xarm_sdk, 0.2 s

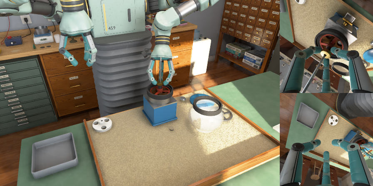R 498 -223 1137, 0 0 -100, -5 100 0, 36, tips 0 -26 147, 22 13 147, -22 13 147. L 452 67 969, 42 -22 -88, -78 41 -47, 30, tips 0 22 147, 21 -12 147, -20 -12 146. Base. Camera 1120 -246 1393, -80 26 -55, 33 94 -3
right.set_servo_cartesian([497.9, -222.9, 1136.8, 180.0, -0.1, -176.9])
right.set_gripper_position(213)
right.move_thumb(0.0, -26.2, 146.7)
right.move_index(22.3, 12.7, 146.6)
right.move_middle(-22.3, 12.8, 146.6)
left.set_servo_cartesian([451.5, 67.2, 969.5, -151.8, -0.1, -117.7])
left.set_gripper_position(182)
left.move_thumb(0.0, 22.2, 146.6)
left.move_index(20.5, -12.1, 146.8)
left.move_middle(-20.5, -12.0, 146.3)
base.move(0.0, 0.0, 0.0)

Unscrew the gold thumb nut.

right.set_servo_cartesian([497.9, -223.0, 1136.8, 180.0, -0.1, -176.9])
right.set_gripper_position(215)
right.move_index(22.7, 12.8, 146.7)
right.move_middle(-22.6, 12.9, 146.7)
left.set_servo_cartesian([451.5, 67.4, 969.3, -151.9, -0.1, -115.7])
left.set_gripper_position(65)
left.move_thumb(0.0, 17.2, 146.6)
left.move_index(11.5, -6.1, 146.8)
left.move_middle(-11.5, -7.0, 146.3)
base.move(0.2, -0.1, 0.0)
